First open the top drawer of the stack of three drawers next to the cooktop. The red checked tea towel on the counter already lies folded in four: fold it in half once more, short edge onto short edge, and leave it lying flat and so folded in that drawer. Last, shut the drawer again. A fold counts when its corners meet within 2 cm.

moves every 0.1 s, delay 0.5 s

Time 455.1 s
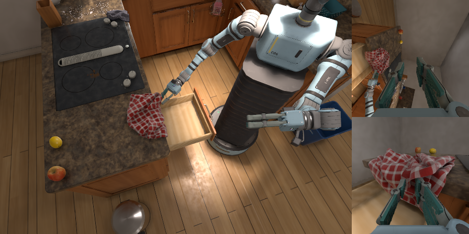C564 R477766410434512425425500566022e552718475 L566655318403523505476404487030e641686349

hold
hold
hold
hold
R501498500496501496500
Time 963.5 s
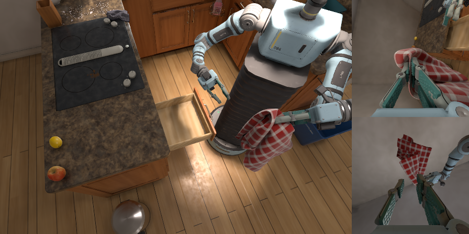C564 R549679360542482411581464546037e539704468 L581637315407537502535588533003e649669341

R498502487502482496500 L512498515501517504500
R498502486503483496500 L511498515501517503500
R498502488503485497500 L510498513501515503500
R499501491502487497500 L508499511501513503500
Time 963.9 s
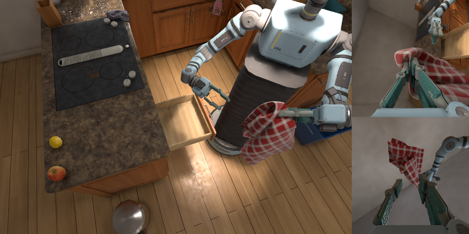C564 R548680355563479425564459565040e540707449 L585637320409533524538589526003e653667338

R500500495501493499500 L505499507500508502500
L502499503500504500500
hold
hold
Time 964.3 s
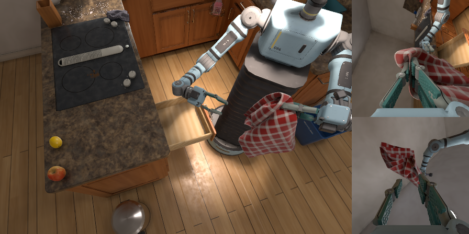C564 R546681349579475444541454579040e539701428 L589636326415527545539590518003e655666337

hold
L500500500
hold
hold
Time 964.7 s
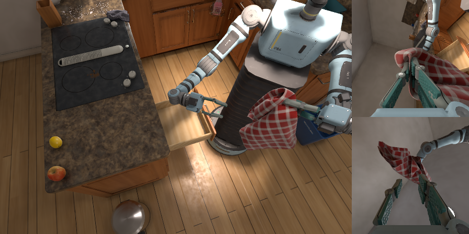C564 R546682346585473454530452583040e539694417 L592636328421525556538591514003e655664337

hold
hold
hold
hold
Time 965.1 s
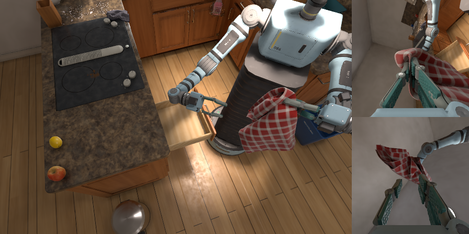C564 R546682347585474453530452582040e539694418 L591636329421525556539591514003e655663337

hold
hold
hold
hold
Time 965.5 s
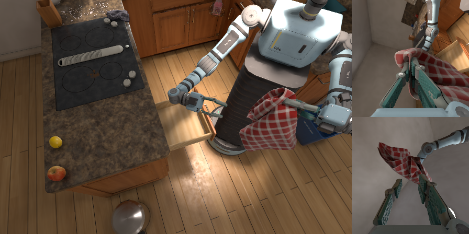C564 R546682347585474453531452582040e539694418 L591636329421525556539591514003e655663337

hold
hold
hold
hold
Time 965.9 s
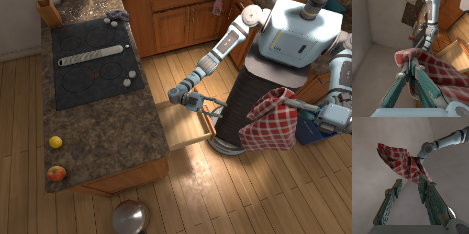C564 R546682347585474453531452582040e539694418 L591636329421525556539591514003e654663337

hold
hold
hold
R501499500506499498486
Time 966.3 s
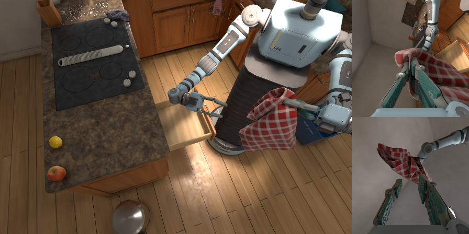C564 R546682347585474453531452582040e539694418 L591636329421525556539591514003e655663337

R501498499511497495500
R502497499514496494500
R502497498516496493500
R503497498517496493500
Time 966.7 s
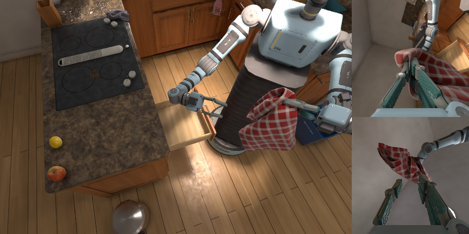C564 R546682347585474453531452582040e539694418 L591636329421525556539591514003e655663337

R503497498516496493500
R503498498516496493500
R502498498517496493500
R502497499517496493500
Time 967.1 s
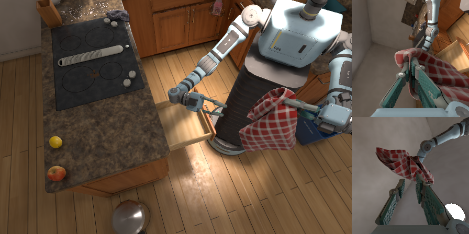C564 R547681346585475453525440576026e539694418 L591636329421525556539591514003e655663337

R503496499516497494500
R502497499516497493500
R502497499516496493500
R502497498516496493500
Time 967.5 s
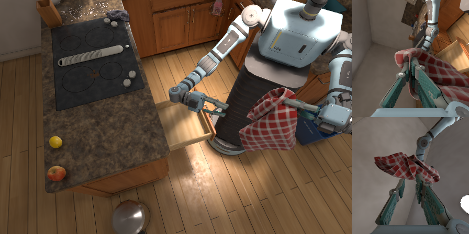C564 R548680345585479452513421560026e539694418 L591636329421525556539591514003e655663337

R503497498516496493500
R503497498516496493500
R503497498517496494500
R503497498517497494500
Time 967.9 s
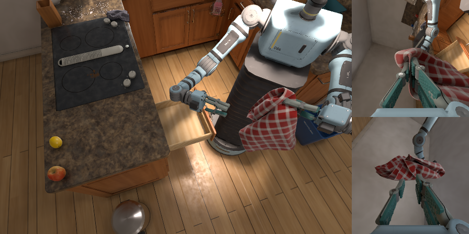C564 R549679345586482452502408539026e539694418 L591636329421525556539591514003e655663337

R503497498517498494500
R502497499517498493500
R502496499517498493500
R503496498516499494500
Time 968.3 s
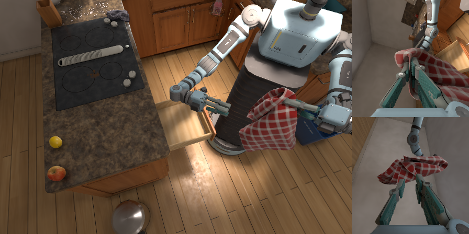C564 R550678344587485453491402515026e539693416 L591636329421525556539591514003e655663337

R504496498516499494500
R503496498517498494500
R503497498517498494500
R503497498517498494500
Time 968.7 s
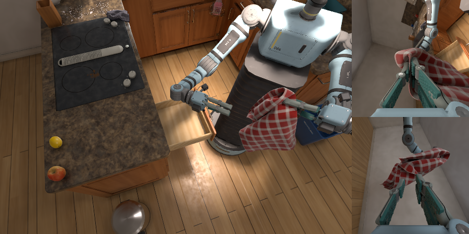C564 R551676343588489453481402489026e539692415 L591636329421525556539591514003e655663337

R503497498516498494500
R503497498516498494500
R503496498517499493500
R503496498517499494500
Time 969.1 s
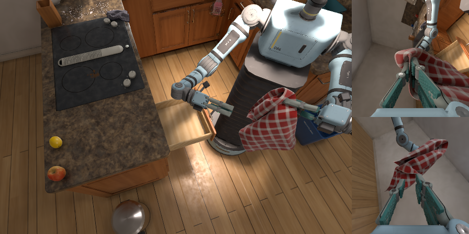C564 R552675342588492453473410465026e539691414 L591636329421525556539591514003e655663337

R504496498517498494500
R504497498515498494500
R503498498512499495500
R501498499507500498500
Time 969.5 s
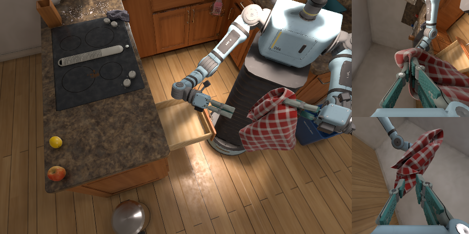C564 R553673341589496454467425443026e539690412 L591636329421525556539591514003e655663337

R500499500503500499500
hold
hold
R502499500505500498500
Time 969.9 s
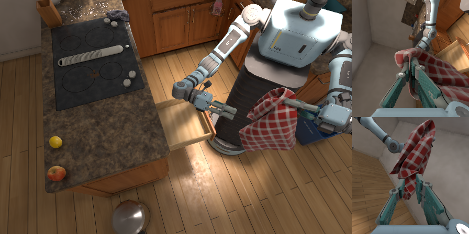C564 R555672340590499456463444426026e539688411 L591636329421525556539591514003e655663337

R503498499511500496500
R503497499515500494500
R503497499517501494500
R503498498518501493500
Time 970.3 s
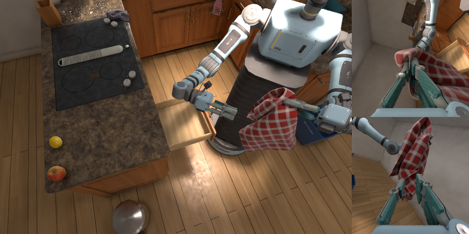C564 R555671340590500456461451422026e539687410 L591636329421525556539591514003e655663337

R503498498518501493500
R503498499517500493500
R503498499517500493500
R503497498517501493500
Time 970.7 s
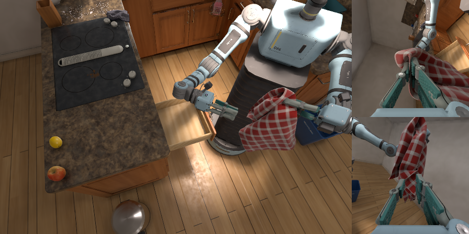C564 R556671339590501456459464416026e540687410 L591636329421525556539591514003e655663337

R503497498517501494500
R503498498517500494500
R503498499517500493500
R503498499517501493500
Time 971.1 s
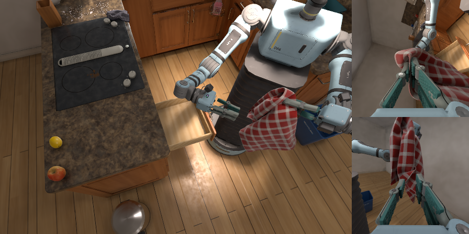C564 R557670338590504456456494410026e540687408 L591636329421525556539591514003e655663337

R503498498517501493500
R502498498516501494500
R502497498513500495500
R501498499507500497500
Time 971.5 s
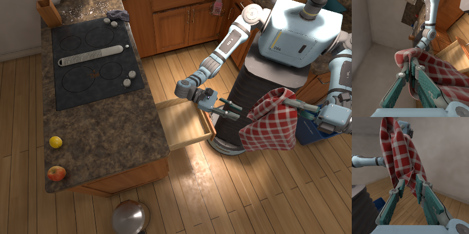C564 R558669337590507456456518412026e540686407 L591636329421525556539591514003e654663337

hold
R500500501
hold
R501500500500500500492
